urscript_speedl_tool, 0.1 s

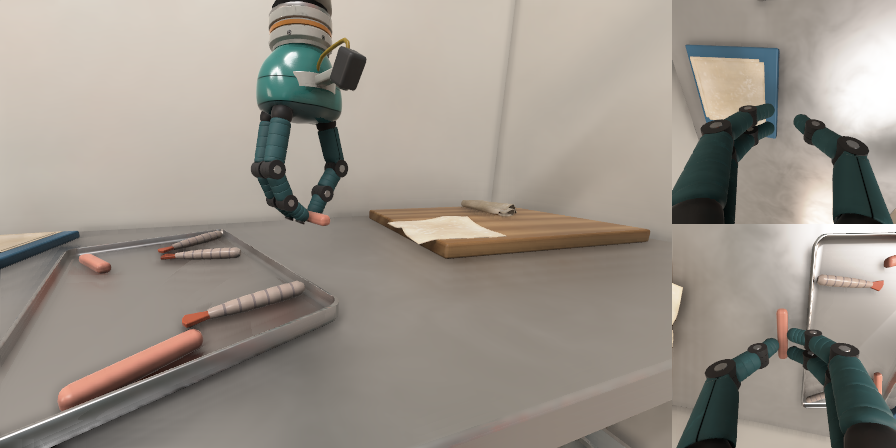R -34 40 283, -1 100 0, -76 0 -65, 8, tips 0 -14 145, 12 11 146, -12 10 146. L -423 23 203, -6 98 20, 29 21 -93, 21, tips 0 20 145, 12 -19 147, -12 -18 147. Base. Head -18 12. Camera 958, 0 21 98, 100 0 0

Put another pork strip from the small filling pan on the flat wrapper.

speedl(in_tool([0.013, -0.134, 0.002, -0.02, -0.01, 0.34]), a=5) # right
rq_move(255) # right
set_thumb([0.000, 0.000, 0.000]) # right
set_index([0.000, 0.000, 0.000]) # right
set_middle([0.000, 0.000, 0.000]) # right
speedl(in_tool([0.000, 0.000, 0.000, 0.00, 0.00, 0.00]), a=5) # left
rq_move(213) # left
set_thumb([0.000, 0.000, 0.000]) # left
set_index([0.000, 0.000, 0.000]) # left
set_middle([0.000, 0.000, 0.000]) # left
set_base([0.000, 0.000, 0.00])
set_head([0.00, 0.00])
